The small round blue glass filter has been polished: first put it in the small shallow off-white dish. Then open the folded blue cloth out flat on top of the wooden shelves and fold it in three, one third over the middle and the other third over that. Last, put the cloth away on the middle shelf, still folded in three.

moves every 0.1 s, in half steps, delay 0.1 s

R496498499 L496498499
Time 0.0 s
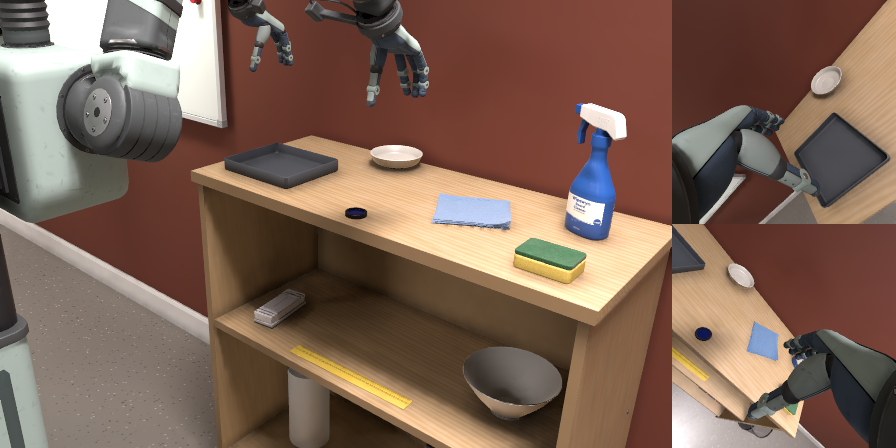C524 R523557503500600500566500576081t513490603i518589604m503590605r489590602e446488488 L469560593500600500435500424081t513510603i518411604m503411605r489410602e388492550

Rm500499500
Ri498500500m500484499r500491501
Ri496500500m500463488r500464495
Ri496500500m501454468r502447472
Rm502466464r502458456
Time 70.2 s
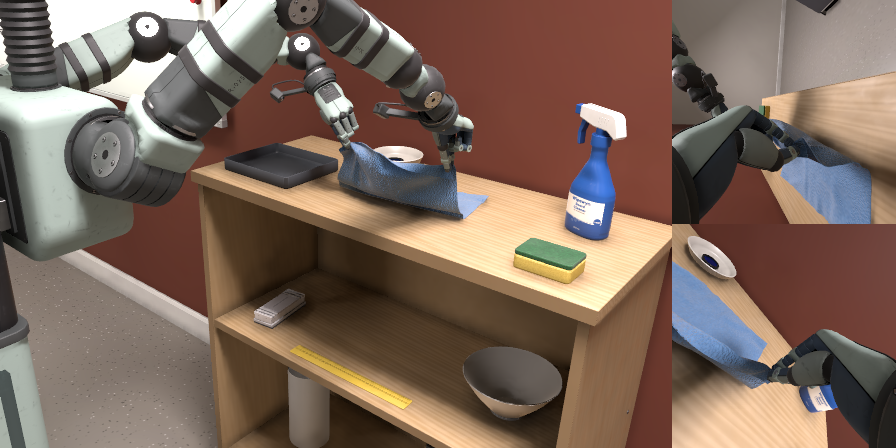C524 R554593532513598515563480575000t512532606i514543605m505537554r492535548e486517462 L508592566542590512467502594000t514468603i514456604m506463553r492464547e413545569

R531448537512504490500 L528450534510480467500
R530448534510504489500 L529450532512480468500
R529446536512504490500 L529448532513482469500
R531444537512504490500 L529446532515482469500
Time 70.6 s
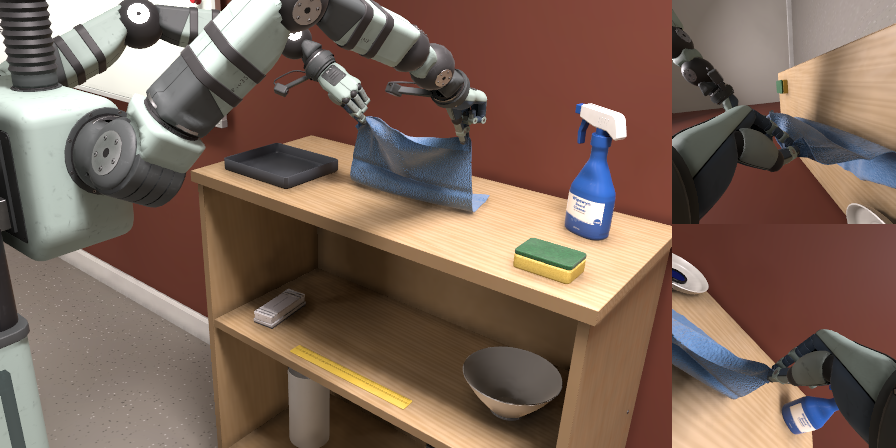C524 R561582540520596522563470572000t512532606i514543605m505537554r492535548e487517466 L516582573558577525455505589000t514468603i514456604m506463553r492464547e409539569

R535442538513504488500 L531446532517482470500
R534440540513504488500 L533446533521482471500
R534440540513504488500 L535446534523482472500
R532440539513504488500 L533444533523482472500
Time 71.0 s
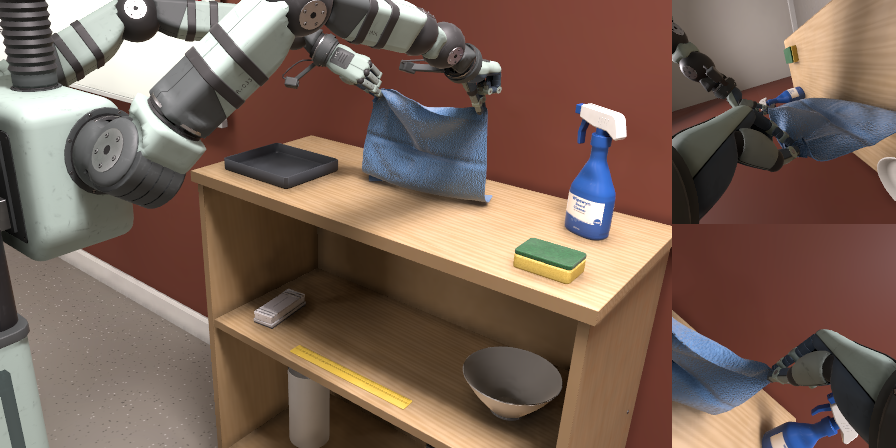C524 R568572548527592529563461567000t512532606i514543605m505537554r492535548e488519470 L522571580568562540446504584000t513468603i514456604m506463553r492464547e409535567

R532442539514506486500 L533442533521482471500
R532442539514506486500 L532444535521482471500
R529446536510504489500 L530452530520482475500
R525454530510502491500 L525458526516484478500
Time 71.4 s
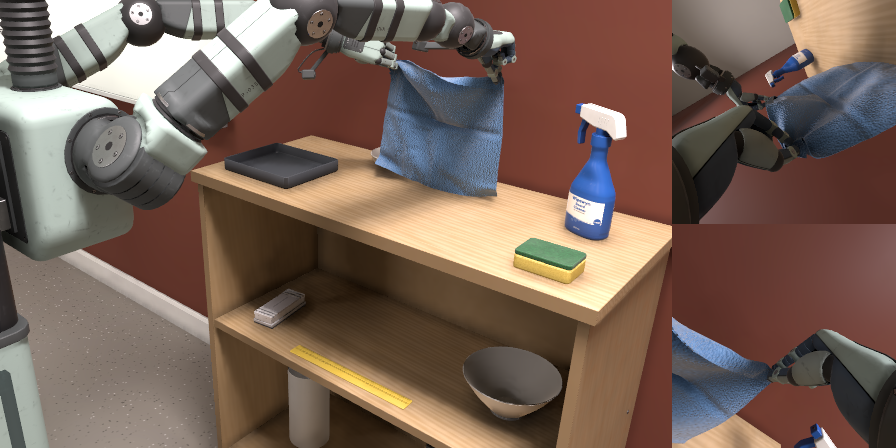C524 R577558558537585537560448560000t512532606i514543605m505537554r492535548e490523477 L531558589571537559435504576000t513468603i514456604m506463553r492464547e412537563

R516466521507502492500 L515470516512490485500
R509478512504502495500 L507478511508494490500
R501486504503502497500 L501488504
R497494501
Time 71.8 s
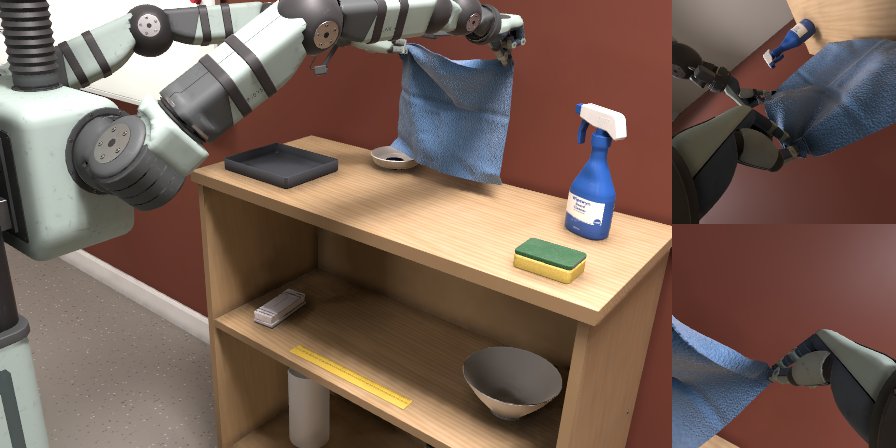C524 R581552562541582540559443557000t512532606i514543605m505537554r492535548e491527483 L535552593570526566430504572000t513468603i514456604m506463553r492464547e416541560

L494500498501500498500
hold
hold
hold
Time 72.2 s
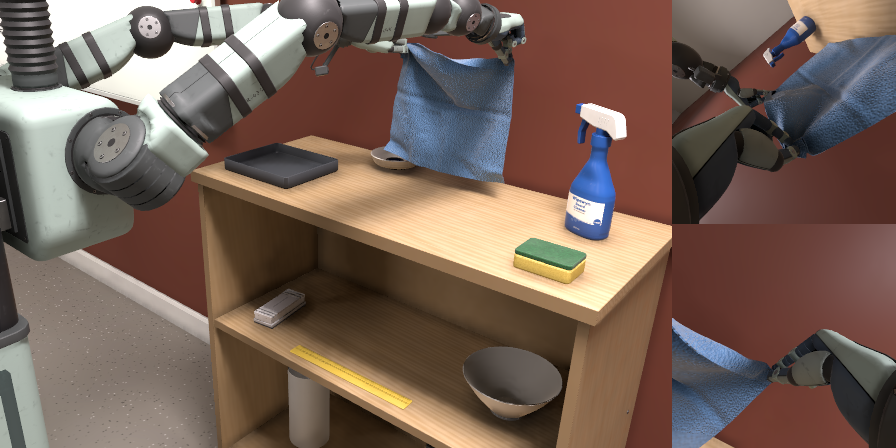C524 R581552562541582540559442557000t512532606i514543605m505537554r492535548e491527483 L535552593570525567430504572000t513468603i514456604m506463553r492464547e416541560

hold
hold
hold
hold
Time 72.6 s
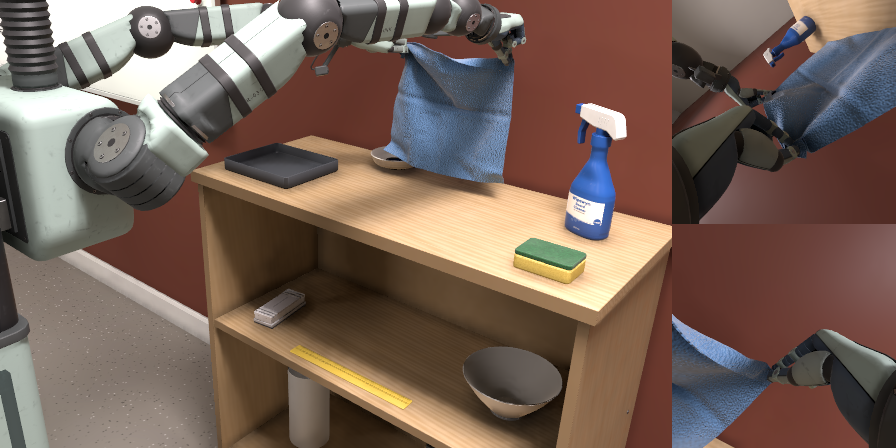C524 R581552562541582540559442557000t512532606i514543605m505537554r492535548e491527483 L535552593570525567430505572000t513468603i514456604m506463553r492464547e416541560

hold
hold
hold
hold
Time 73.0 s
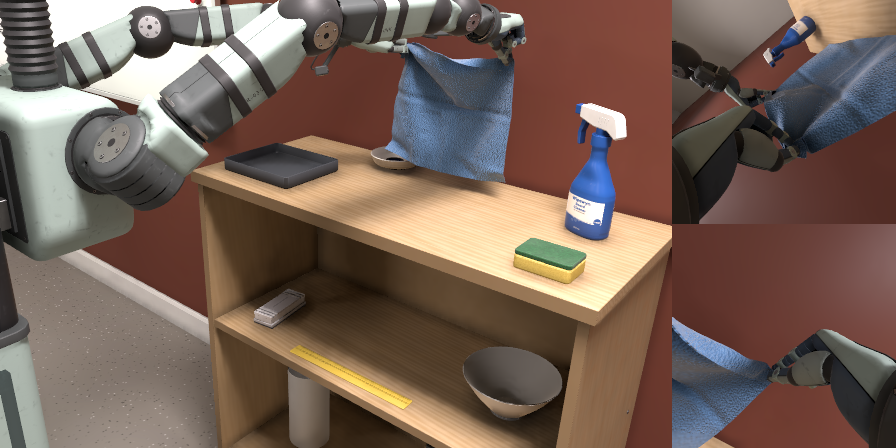C524 R581552562541582540559442557000t512532606i514543605m505537554r492535548e491527483 L535552593570525567430505572000t513468603i514456604m506463553r492464547e416541560

hold
hold
hold
hold
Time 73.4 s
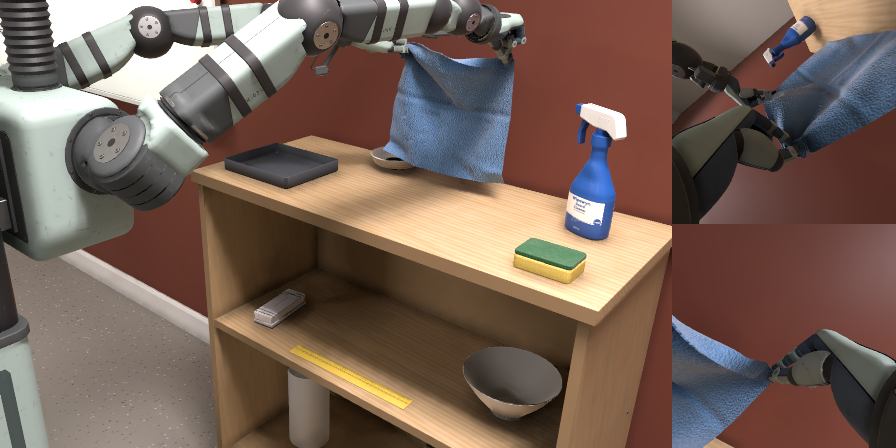C524 R581552562541582540559442557000t512532606i514543605m505537554r492535548e491527483 L535552593570525567430505572000t513468603i514456604m506463553r492464547e416541560

hold
hold
hold
hold
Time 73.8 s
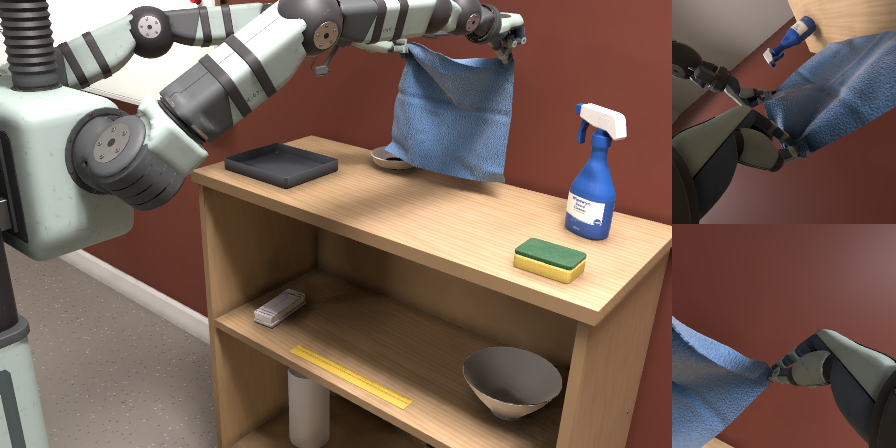C524 R581552562541582540559442557000t512532606i514543605m505537554r492535548e491527483 L535552593570525567430505572000t513468603i514456604m506463553r492464547e416541560

hold
hold
hold
hold
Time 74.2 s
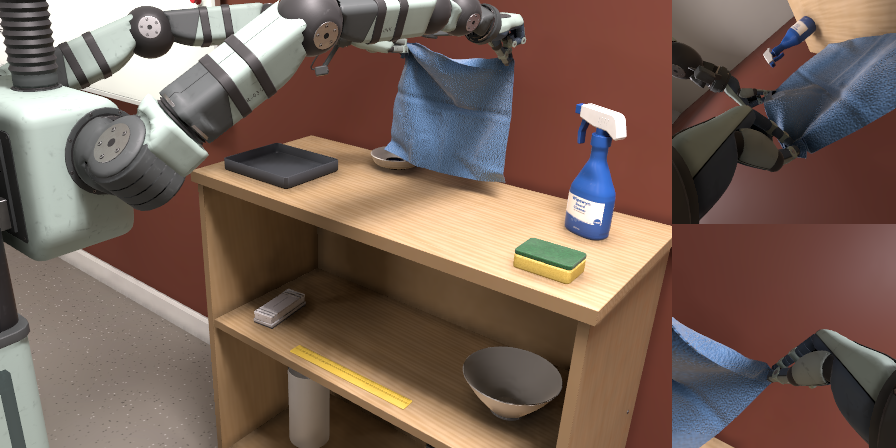C524 R581552562541582540559442557000t512532606i514543605m505537554r492535548e491527483 L535552593570525567430505572000t513468603i514456604m506463553r492464547e416541560

hold
hold
hold
hold
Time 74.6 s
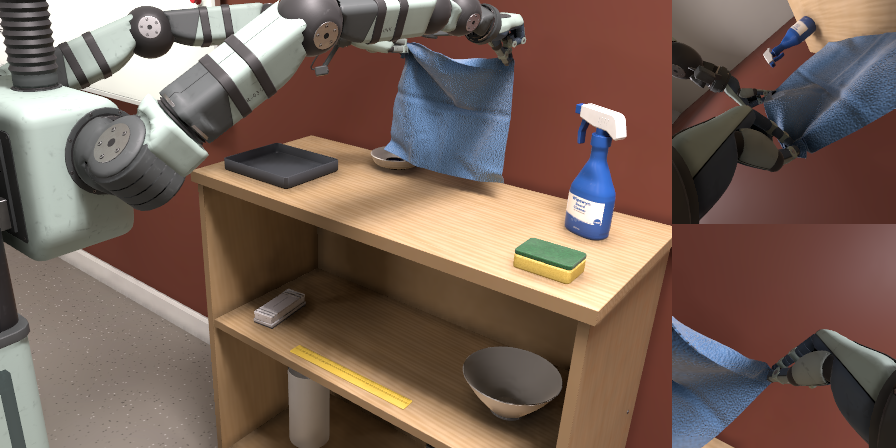C524 R581552562541582540559442557000t512532606i514543605m505537554r492535548e491527483 L535552593570525567430505572000t513468603i514456604m506463553r492464547e416541560

hold
hold
hold
hold
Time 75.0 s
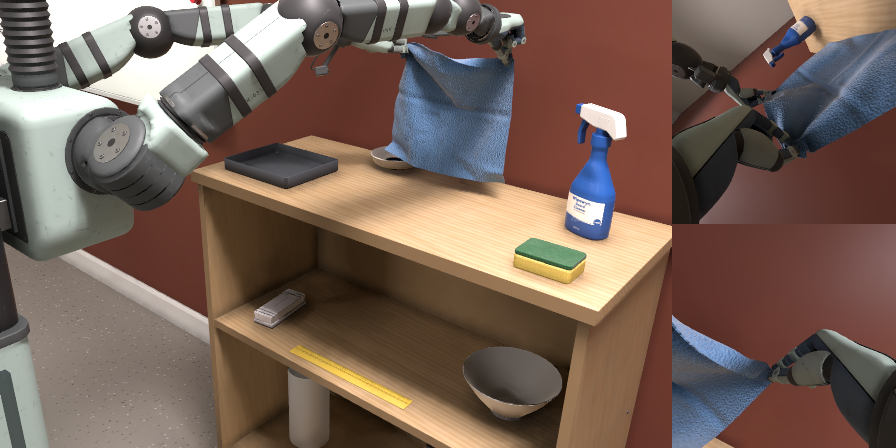C524 R581552562541582540559442557000t512532606i514543605m505537554r492535548e491527483 L535552593570525567430505572000t513468603i514456604m506463553r492464547e416541560

hold
hold
hold
hold
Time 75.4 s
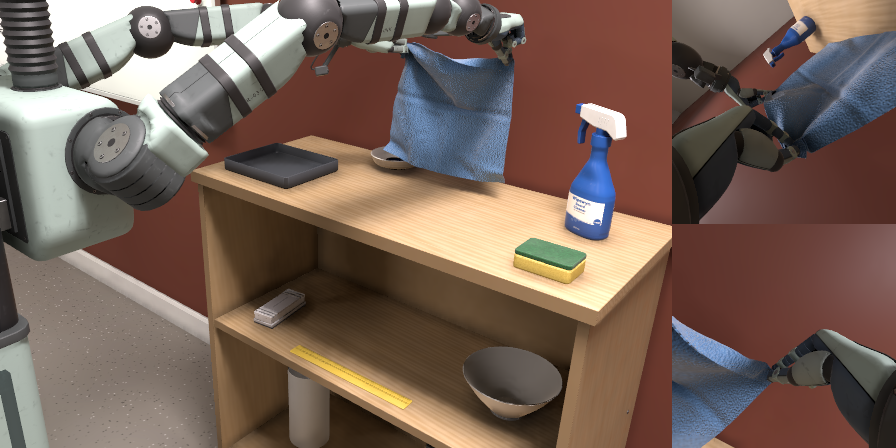C524 R581552562541582540559442557000t512532606i514543605m505537554r492535548e491527483 L535552593570525567430505572000t513468603i514456604m506463553r492464547e416541560

hold
hold
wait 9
R486498491497500501500 L486498491497500503500
R478498479497500503500 L477496481493500508500
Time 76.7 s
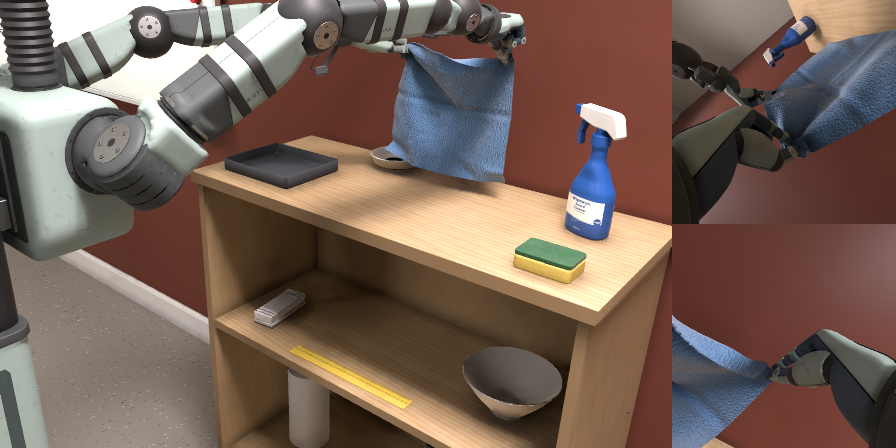C524 R581552562541582540559443557000t512532606i514543605m505537554r492535548e491527483 L535552593570525566430505572000t513468603i514456604m506463553r492464547e416541560

R461496460493500508500 L462494465489500513500
R448496445490502511500 L448494449485500518500e462440495
R435494432487502512500 L437494434481500523500e454434492
R430496423486502516500 L430494428477502528500
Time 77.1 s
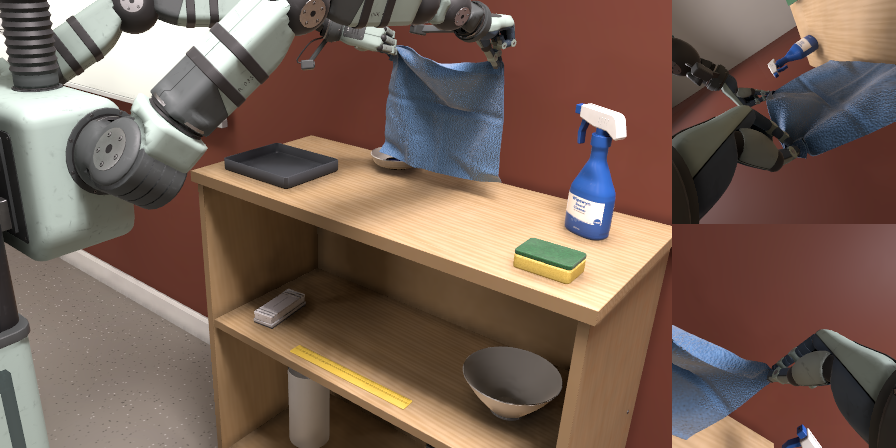C524 R573553553537586535563450559000t512532606i514543605m505537554r492535548e487520476 L528552584567538564430504571000t513468603i514456604m506463553r492464547e410530559

R427498420483502517500 L429496427475502529500
R427500420483502517500 L429496425475500529500
R426500422483502517500 L431496426475500529500
R431500426484502515500 L434496431475500529500
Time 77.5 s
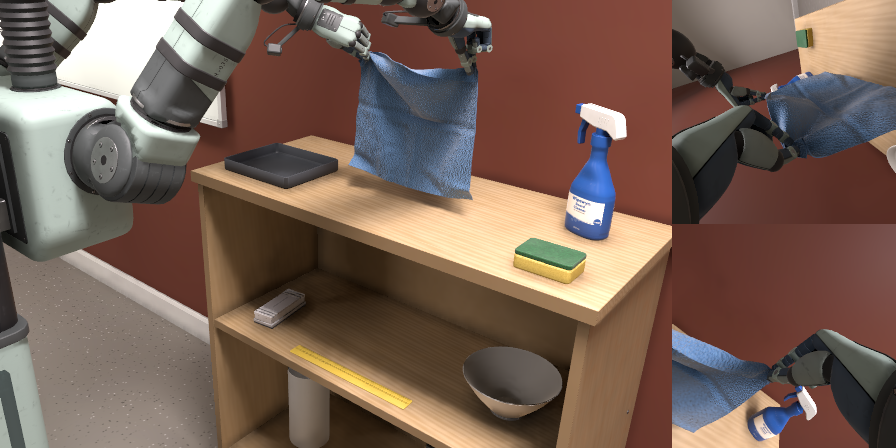C524 R558553536526593525569464563000t512532606i514543605m505537554r492535548e476509462 L513552568557561554430502571000t513468603i514456604m506463553r492464547e400517555

R453504447488500510500e437468515 L448498449482500521500
R467502467493500508500e426468575 L469498469489500513500
R473496480494500506500e442480566 L479500482492502510500
R475496480494500506500e470490523 L482500485493502508500
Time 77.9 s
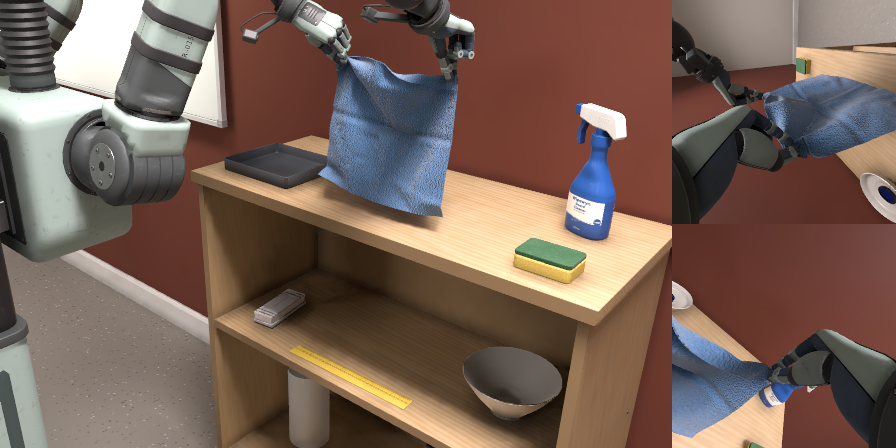C524 R549553525520596517572474565000t512532606i514543605m505537554r492535548e462502464 L504552558548574546430501571000t513468603i514456604m506463553r492464547e394512553

R479496475496500505500e483494500 L480498480494500506500
R478498473496502505500e483494505 L479496475494500506500
R478498477496502505500e479496516 L478496477493500508500
R470498472494500506500e471496528 L472498473490500511500
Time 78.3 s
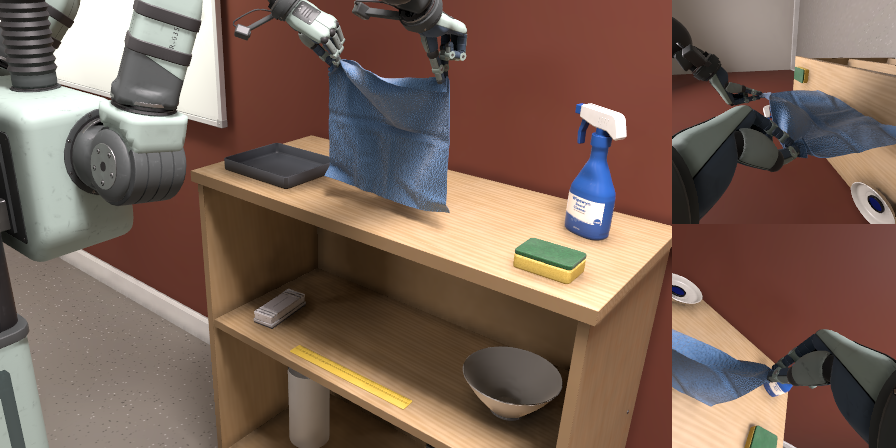C524 R545553521516598514573478565000t512532606i514543605m505537554r492535548e456500466 L500552554544579542430501572000t513468603i514456604m506463553r492464547e392510552

R451504452490500511500e456496539 L456502456482502519500
R442508438486502514500e452496538 L444508443478502524500
R444516437486502514500e462498529 L446514444478502524500
R458530451490500511500e480502525 L459528455482504521500
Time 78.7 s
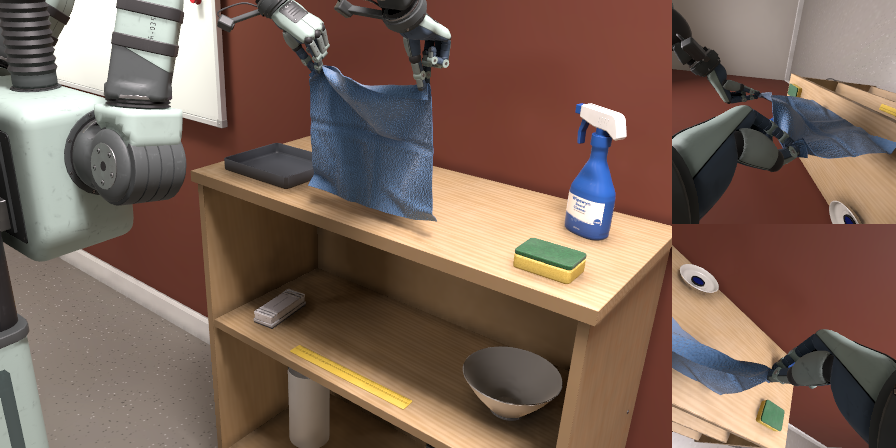C524 R535554511509599507575489565000t512532606i514543605m505537554r492535548e447499473 L491554545533589531431500572000t513468603i514456604m506463553r492464547e389509552

R476544472493500508500e498508533 L477542475485504518500
R496554494495500507500e514514543 L495552496490504511500
R510556514497498503500e529516543 L510556514495502502500
R521556529 L519556528501498496500
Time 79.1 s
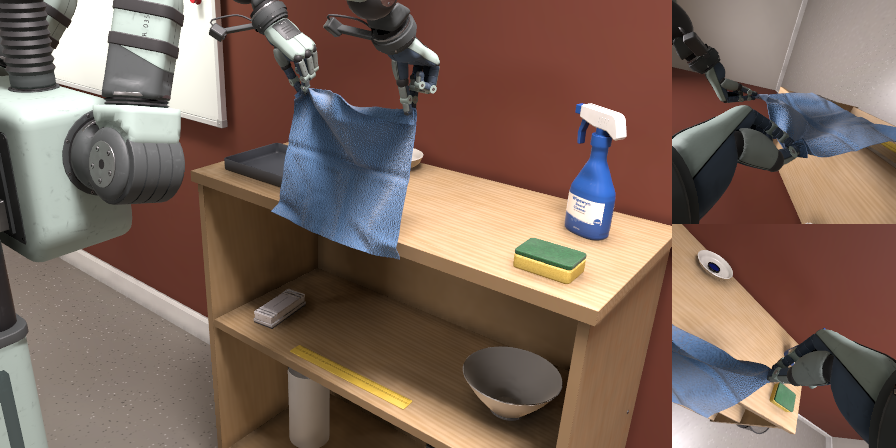C524 R532564506503600502575496566000t512532606i514543605m505537554r492535548e446500480 L488563540524595522433500574000t513468603i514456604m506463553r492464547e389510555

R531552537501498498500 L529552538505496491500
R537550543503496497500 L534550542507494488500
R540548549504496495500 L538550548507494486500
R543548552504496495500 L541550551509494486500
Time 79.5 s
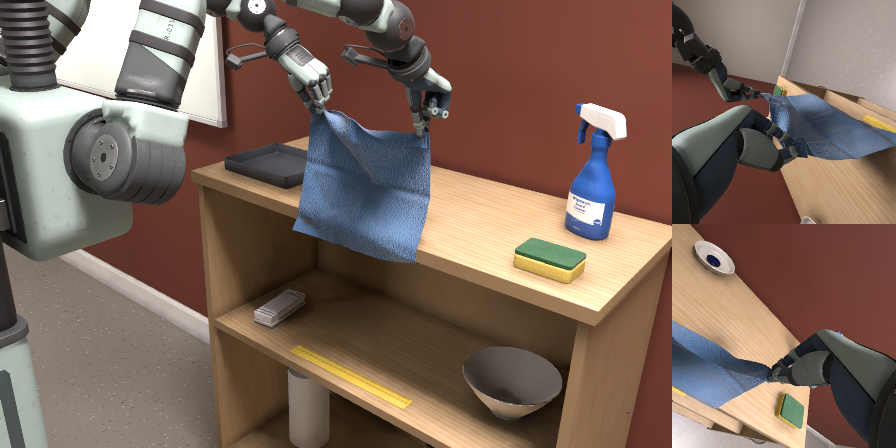C524 R539575514504600503573495568000t512532606i514543605m505537554r492535548e455504486 L495574548529592526430502572000t513468603i514456604m506463553r492464547e394515559

R543548552 L541548551509494486500
R544548550504498495500 L541548551507492486500
R543548552506498496500 L541550551507492486500e534548523
R541548551506496496500 L541550551507492486500
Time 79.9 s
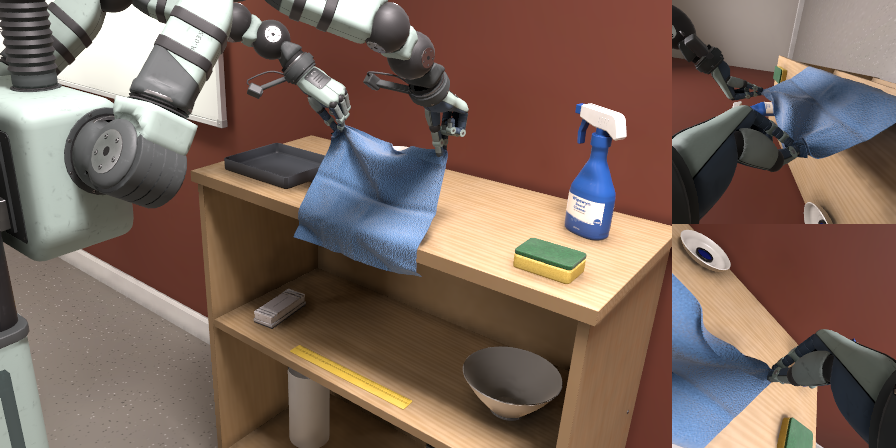C524 R549586525507600506572491569000t512532606i514543605m505537554r492535548e466511491 L505585560536587533427505568000t513468603i514456604m506463553r492464547e401522561

R542548549504496495500 L540550549509494486500
R542548549505498493500 L540550549509494486500
R540546547506498494500 L538548548507492486500
R539546546507496492500 L537546545507490486500
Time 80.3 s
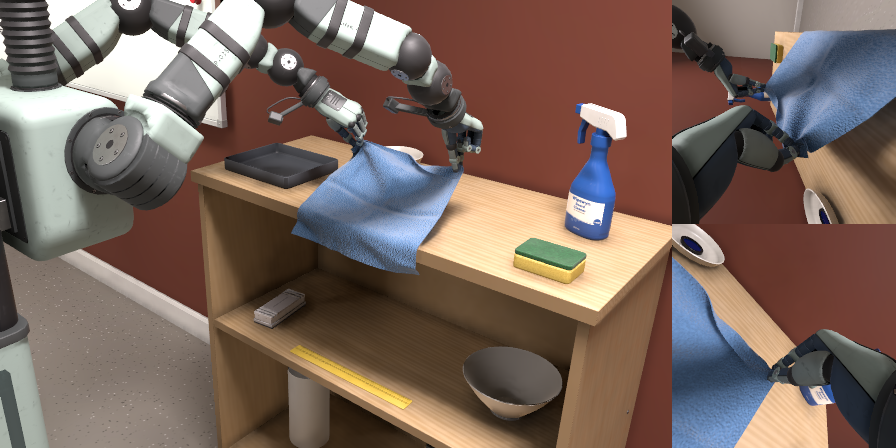C524 R558596535509599509570487570000t512532606i514543605m505537554r492535548e476520495 L514595570542582540425507565000t513468603i514456604m506463553r492464547e408532565

R537546543507494492500 L535546545509488488500
R536546543509492493500 L534544540509488488500
R534544540509494493500 L532542539507490488500
R531540537508496490500 L531538537506492489500
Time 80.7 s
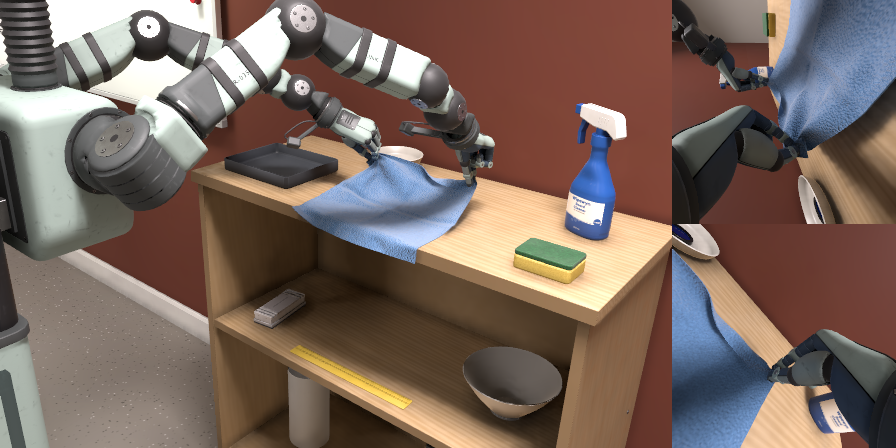C524 R567606545513598515566480573000t512532606i514543605m505537554r492535548e486531498 L522605580546575547420511560000t513468603i514456604m506463553r492464547e414544565

R528534536508496490500 L529534536505494493500
R524528532509496493500 L524526532504496495500
R521522525508498495500 L518520526
R515514518506500494500 L512514519
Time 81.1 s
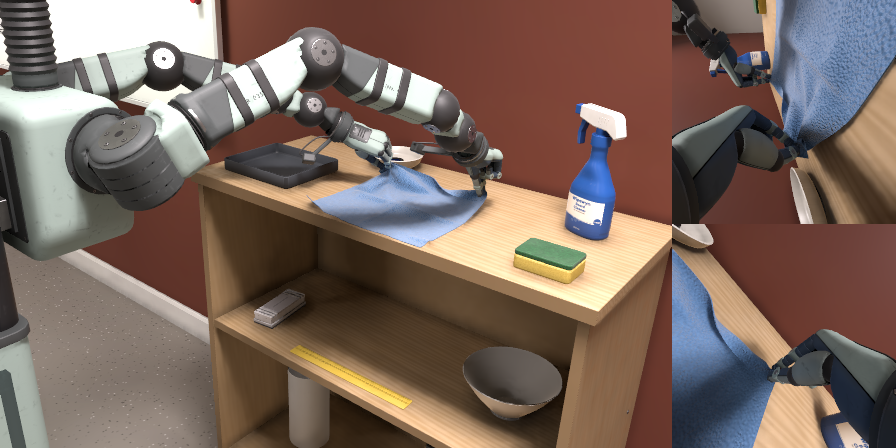C524 R573614552518596521563473573000t512532606i514543605m505537554r492535548e492542499 L529612587547572551419512557000t513468603i514456604m506463553r492464547e420557564

R508508513 L505508510
R504504508 L500504506
R499500502501500498500
hold
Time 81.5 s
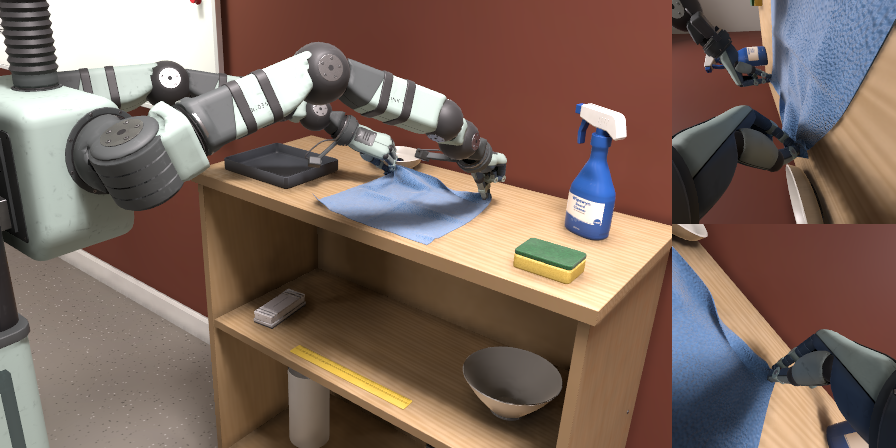C524 R576616555520595523562470572000t512532606i514543605m505537554r492535548e494548499 L531614590547572551419512557000t513468603i514456604m506463553r492464547e422566562

hold
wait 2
R496498499 L492498497
R497500497 L493500495
R498500493t501511497i501493498m500500502r500500501 L495502492
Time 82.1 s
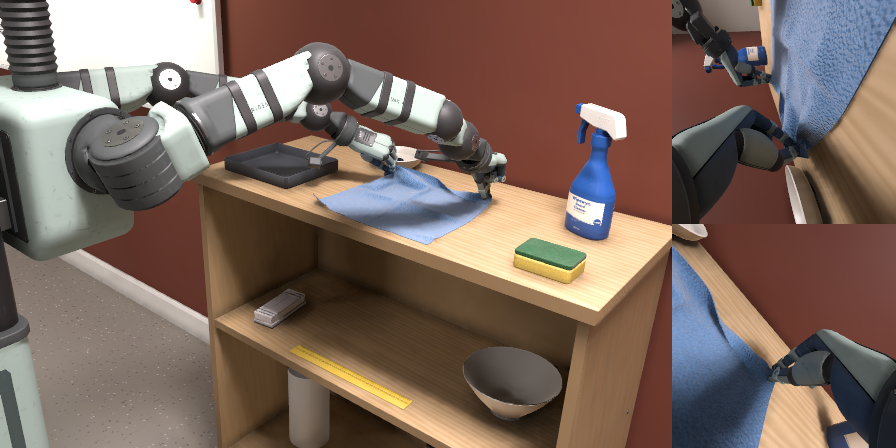C524 R576616555520595523562469572000t512532606i514543605m505537554r492535548e494548499 L531614590547572551419512557000t513468603i514456604m506463553r492464547e422566562

R499502491t501507498i501496499m500500505r500499504 L495504490i501507498
Rt501501498i500503500m500499507r500499505 L495502492t500495499i501504499m500500502r500500502
R497500497t501497498i499507500m500499506r500499505 Lt499500500i500498500m500501504r500501504
Rt501495497i499510499r500499504 Lt499503501i499494501m499501508r500501504
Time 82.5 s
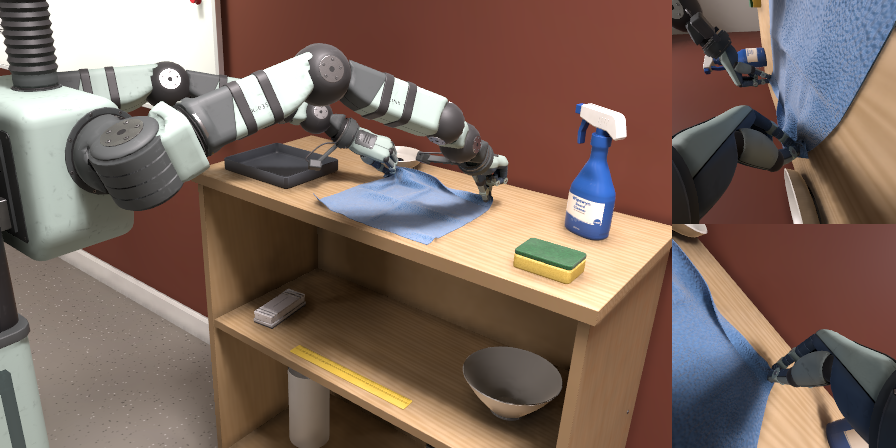C524 R576617554520595523562469572000t512531606i514544606m506537559r492534552e495548498 L531615588547572551419512557000t513468603i514456604m506463553r492464547e422566562

Rt500495498i498510498 Lt499504501i499494501m499500505r500501505
Rt500497500i500504499 Lr500501505
Ri500502500 Lt500503500i499497500m500500502
Rt500497501i500503501 L492498497t500504500i499496500m500500502
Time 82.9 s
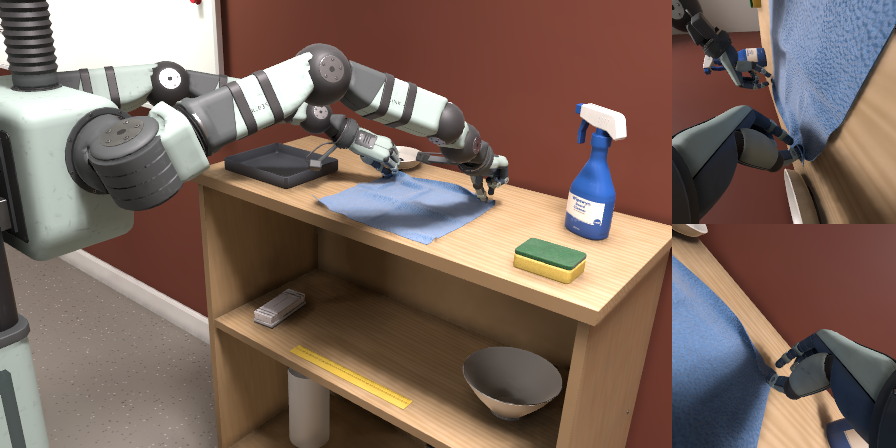C524 R576617554520595523562469572005t513527604i513552605m506536563r492533556e495548498 L531615588547572551419512557002t512471604i513450605m505463559r492466554e422566562

Lm500500502
hold
Lt500502500i500498500m500500501
Rt500496500i500504500 Lt500504500i500496500
hold
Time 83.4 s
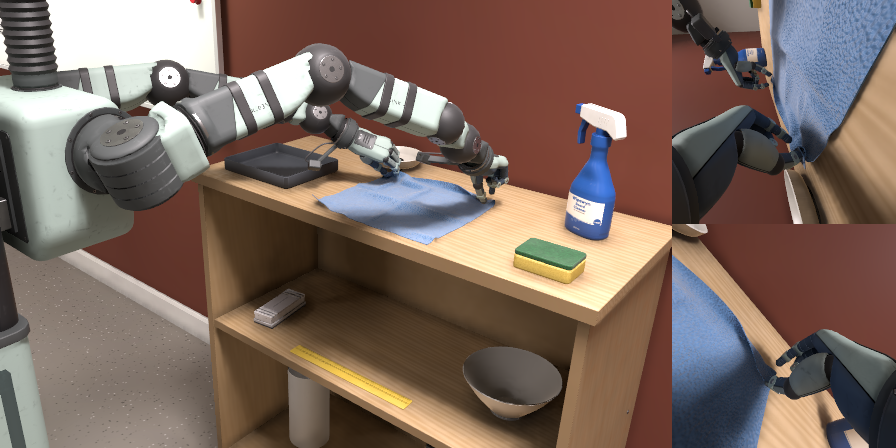C524 R576617554520595523562469572009t513524604i513555606m506536563r492533556e495548498 L531615588547572551419512557008t512475604i513446605m505463562r492466555e422565562

hold
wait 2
Rt500499500 Lt501502500i500498500
Rt500496500i499504500 Lt501504500i500497500
Rt500496500 Lt500503500
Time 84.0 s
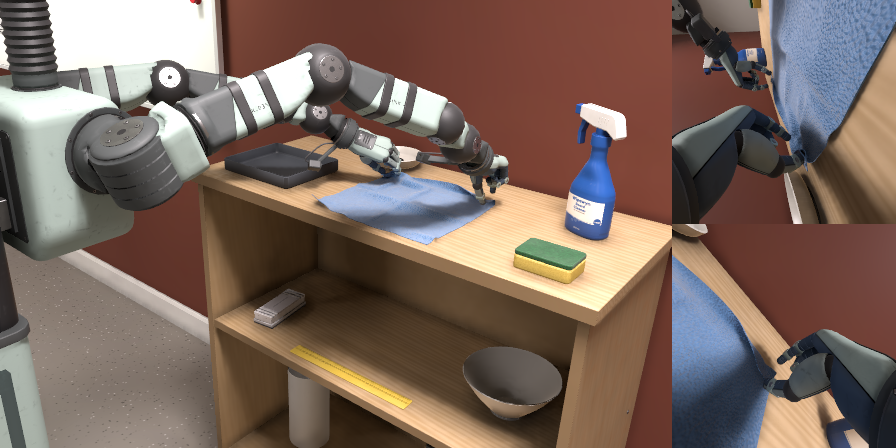C524 R576617554520595523562469572015t512520604i513559606m506536563r492533556e495548498 L531615588547572551419512557014t513479604i513442605m505463562r492466555e422565562

Ri500503500
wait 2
R496496499t500499500 Lt500502500i500498500
R496492499t500496500i500503500 L494492498
R494488498t500499500i500501500 L491486497t500501500
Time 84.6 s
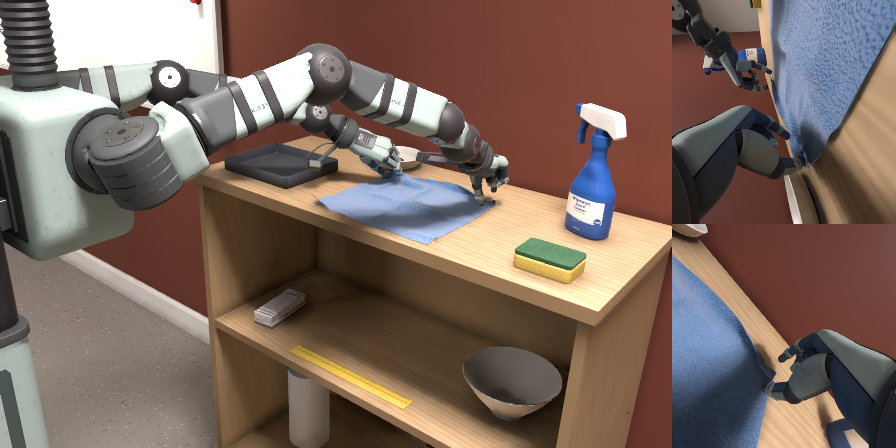C524 R576617554520595523562469572020t512517604i513562606m506536563r492533556e495548498 L531615588547572551419512557018t513482604i513440605m505463562r492466555e422565562

R493476495t501496500i500503500 L487474495
R491466495t501496500i500504500 L483464494
R491464495t500496500 L483466494
R493474495 L487474495
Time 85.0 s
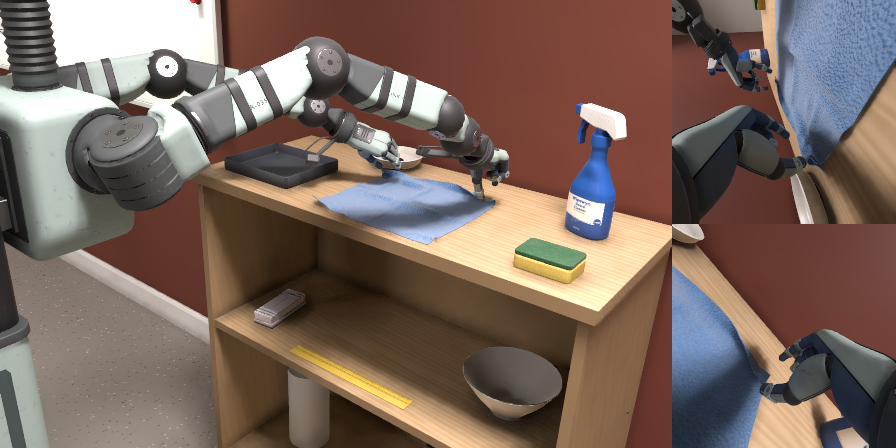C524 R576613553521595523562469572026t513513604i513566606m506536563r492533556e494545498 L530611588547572551419512557020t512483604i513438605m505463562r492466555e420559563

R496484499 L492486497
hold
hold
hold
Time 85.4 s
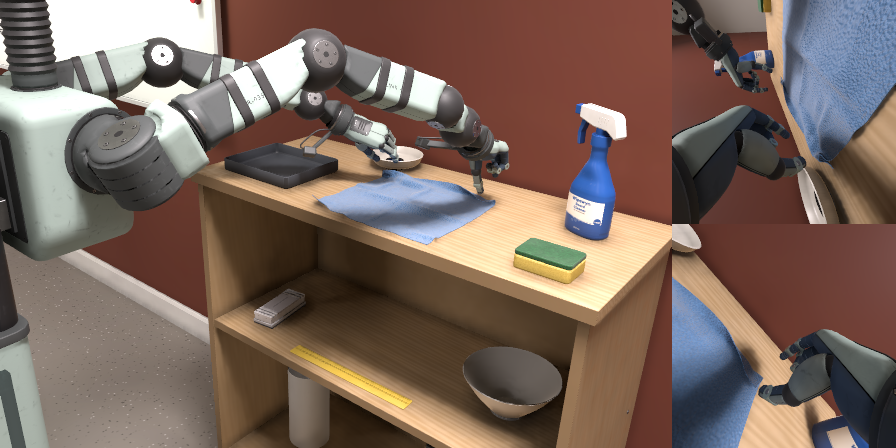C524 R575609553520595523562469572029t513511604i513568606m506536563r492533556e493543497 L529607587547572551419513557020t512483604i513438605m505463562r492466555e419555564

L494496498
hold
hold
R494498500
hold
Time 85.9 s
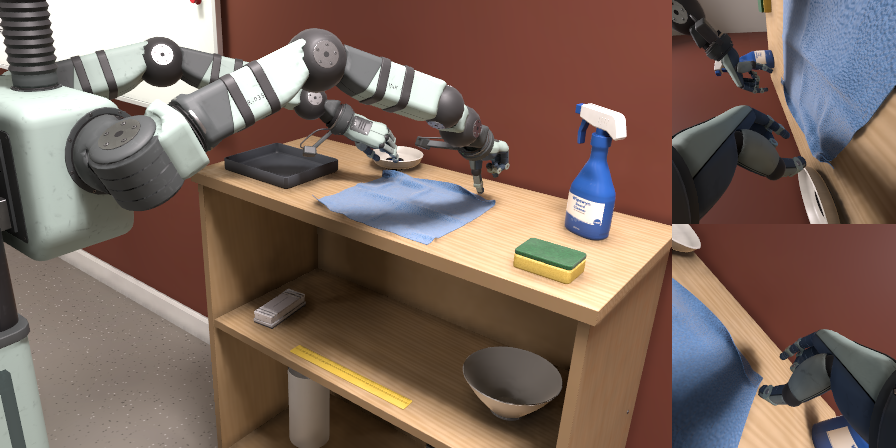C524 R575609553520595523562469572029t513511604i513568606m506536563r492533556e493543497 L528607587547572551419513557020t512483604i513438605m505463562r492466555e419555564

hold
hold
R492498505503504499500 L491496497497498501500
R484500515506508496500 L486492491495494502500
